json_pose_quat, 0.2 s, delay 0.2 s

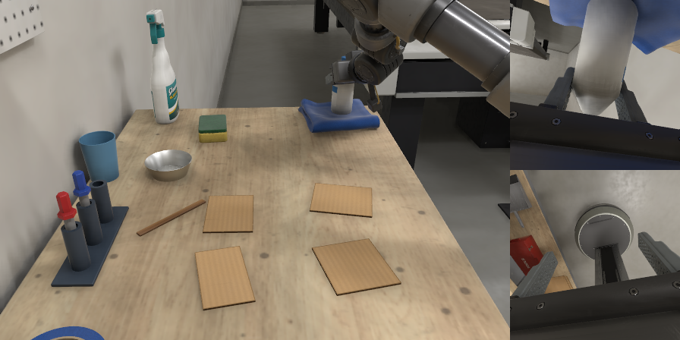R 380 0 183, 0 0 -100, 0 -100 0, 110. L 678 492 98, 87 20 -44, -22 97 0, 51. Camera -437 686 445, 88 2 -47, 1 -100 -2
{"right": {"position": [0.380, 0.000, 0.183], "rotation": [0.000, 1.000, 0.000, 0.000], "gripper": 0.110}, "left": {"position": [0.678, 0.492, 0.098], "rotation": [0.525, -0.094, 0.844, 0.061], "gripper": 0.051}}

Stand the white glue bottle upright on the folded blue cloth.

{"left": {"position": [0.677, 0.493, 0.093], "rotation": [0.525, -0.090, 0.844, 0.059], "gripper": 0.085}}
